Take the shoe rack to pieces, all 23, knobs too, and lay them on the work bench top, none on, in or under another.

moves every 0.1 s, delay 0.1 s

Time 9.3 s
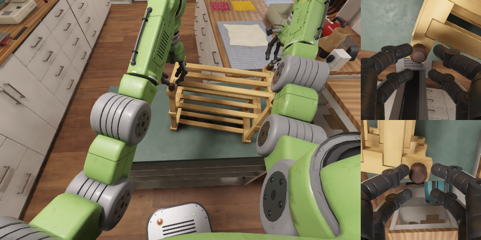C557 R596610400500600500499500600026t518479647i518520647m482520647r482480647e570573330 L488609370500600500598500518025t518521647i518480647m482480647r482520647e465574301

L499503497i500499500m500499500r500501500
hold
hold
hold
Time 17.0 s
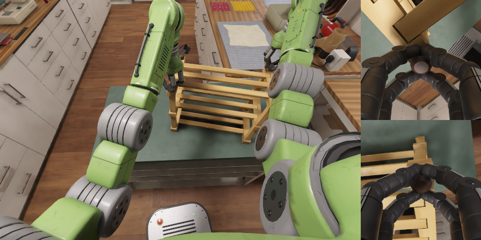C557 R596616399500600500596500472000t519495646i518508646m482506646r482494646e570577329 L488617370500600500566500425000t519506646i518494646m482494646r482507646e465582300

R499499497500503500500t499503499i500494497m500493497r500507497 L499498497500502500500t500496498i500507497m500507497r500493497
R498499497500504500500t499496500i500500499m500501499r500499499 L499498497500504500500t500503499i500499499m500499499r500501499
R498499497500503500500t499489500i500508500m500510500r500490500 L499499498t499510500i500490500m500490500r500509500
Rt499487501i500511501m500512501r500487501 L499499498500502499500t499512501i500488501m500487501r500512500
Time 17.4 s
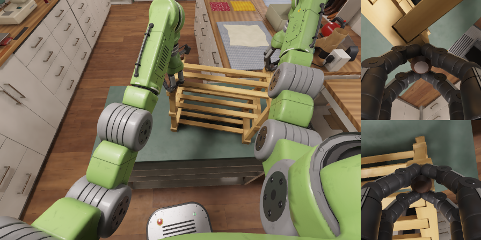C557 R596617399500600499595500469003t519490646i518509645m482509646r482492646e570577329 L488617370500600500563500422003t519510646i518491646m482492645r482509646e465582300

R499498497t500489501i500512501m500513501r500487501 Lt499510501i500488501m500487501r500512501
R499498498500504500500t500495501i500506501m500506501r500493501 L499499498500504500500m500493501r500506501
R499498498500522500500t500499500i500502500m500502500r500498500 L499499498500522500500t500501500i500498500m500498500r500502500
R499499498500542500500 L499499498500543500500
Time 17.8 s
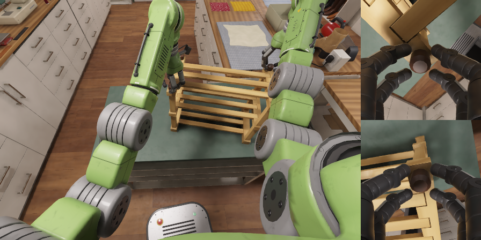C557 R596616399500600499590500456024t518480647i518520647m482520647r482480647e570577330 L488617370500600500551500414024t518520647i518480647m482480647r482519647e465581301

R499499498500553500500r500501500 L499499498500553500500m500501500e499488498
R499499497500555500500 L499499498501555500500
R498498497500555499500e501505502 L499499498500555500500e500496501
R498499497500555499500 L499500498500556500500
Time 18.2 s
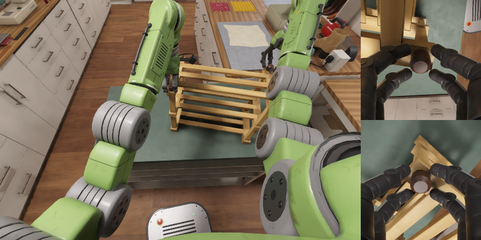C557 R596616399500600500522500402023t518480647i518519646m482519647r482481647e570580331 L488617370500600500465500406023t518519647i518481647m482481646r482519646e465578299

R498498498500555500500e500502503 L499499499500556500500e501500503
R499499497500554500500 L499499499500555500500e501501504
R499499497500554500500 L499500498500555500500
R499499497500555500500 L499499498500556500500
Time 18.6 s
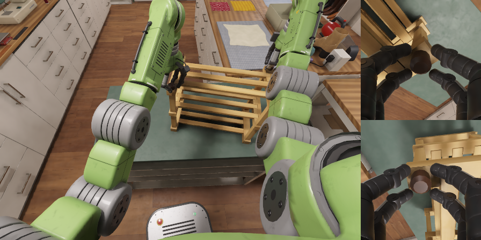C557 R596616399500600500454500411023t518480647i518519646m482519647r482481647e570581331 L488616370500600500412500453023t518519647i518481647m482481646r482519646e465576299

R498498497500555500500 L499498498500556500500
R498498497500555500500 L499498498500555500500
R498498497500555500500 L499499498500555500500
R499499497500555500500 L499500498500556500500
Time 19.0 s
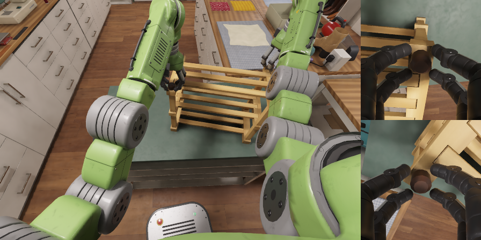C557 R596615399500600500404500473023t518480647i518519646m482519647r482481647e570581331 L488616370500600500405500532023t518519647i518481647m482481646r482519646e464573298

R499499497500554500500 L499500498500556500500
R499499497500555500500 L499499498500555500500
R498499497500555500500 L499499498500555500500
R498498497500555500500 L499499498500556500500
